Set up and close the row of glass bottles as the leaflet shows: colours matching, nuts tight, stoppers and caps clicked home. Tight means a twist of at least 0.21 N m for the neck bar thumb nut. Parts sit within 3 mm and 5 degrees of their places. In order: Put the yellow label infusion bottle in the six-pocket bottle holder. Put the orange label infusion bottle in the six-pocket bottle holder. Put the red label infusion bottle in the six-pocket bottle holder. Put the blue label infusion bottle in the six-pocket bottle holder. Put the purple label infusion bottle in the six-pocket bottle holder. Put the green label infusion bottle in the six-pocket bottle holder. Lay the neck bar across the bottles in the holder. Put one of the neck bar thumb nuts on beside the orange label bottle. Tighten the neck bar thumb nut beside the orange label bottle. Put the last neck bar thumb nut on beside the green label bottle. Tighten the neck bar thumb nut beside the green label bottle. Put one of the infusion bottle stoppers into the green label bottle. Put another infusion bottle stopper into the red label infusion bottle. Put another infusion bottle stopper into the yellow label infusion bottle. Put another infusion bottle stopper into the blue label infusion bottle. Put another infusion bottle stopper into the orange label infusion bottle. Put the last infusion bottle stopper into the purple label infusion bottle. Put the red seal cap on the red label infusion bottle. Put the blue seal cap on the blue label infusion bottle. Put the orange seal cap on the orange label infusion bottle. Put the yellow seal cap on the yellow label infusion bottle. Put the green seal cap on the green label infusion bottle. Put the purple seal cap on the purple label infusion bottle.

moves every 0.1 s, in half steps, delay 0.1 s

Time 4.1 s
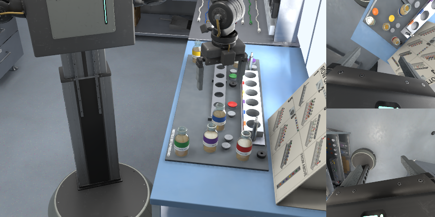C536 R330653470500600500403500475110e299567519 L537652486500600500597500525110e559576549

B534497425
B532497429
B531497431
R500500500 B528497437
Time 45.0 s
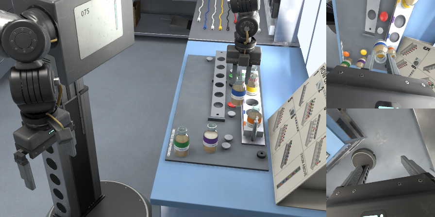C536 R441653407500600500446500416110e382567420 L569681546500600500599500486031e563590603

L563530523e507524509
L536562512e514550500
L515572506e514552496
L502562502e509542495
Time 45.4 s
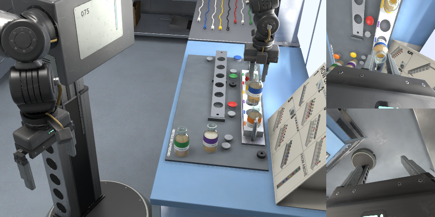C536 R441652407500600500446500416110e382567420 L583685551500600500599500486031e564594605

L498540500e505526493
L498520498e502510498
L498506500
L498502500
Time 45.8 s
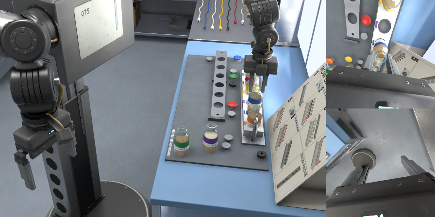C536 R441653406500600500446500416110e382567420 L583695552500600500599500486031e566600604

hold
L500500500
hold
hold
L500506500
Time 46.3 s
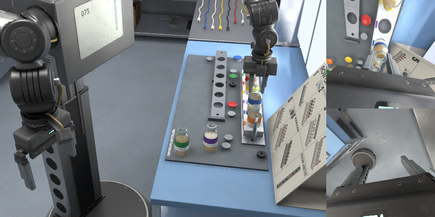C536 R441653407500600500446500416110e382567420 L583696552500600500599500486031e566600604

L500516500
L500524500
L500528500
L498528500
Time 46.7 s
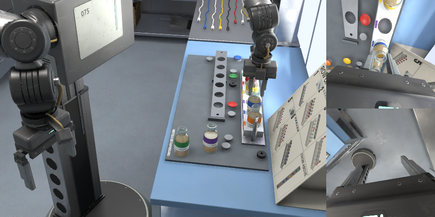C536 R441653407500600500446500416110e382567420 L583699551500600500599500486031e566602604

L498526500
L500514500
hold
hold
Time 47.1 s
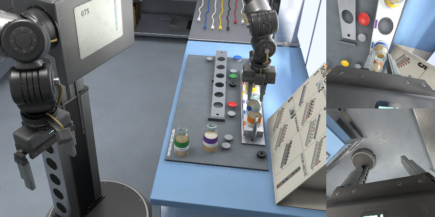C536 R441653407500600500446500416110e382567420 L583704551500600500599500486031e567606603

L500500502500500500517
hold
hold
L498500500
L498494500
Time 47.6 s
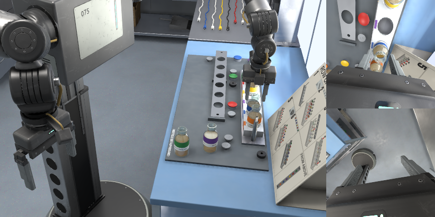C536 R441653406500600500446500416110e382567420 L583704551500600500599500486048e567606603

L500484500
L498468496
L491452491
L475450475
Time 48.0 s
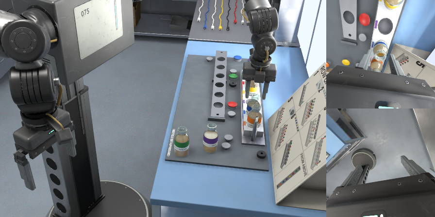C536 R441653407500600500446500416110e382567420 L583701551500600500599500486048e566604604

L453460455e492470469
L435472437e492480451
L427484428e491488441
L423492424e488492433
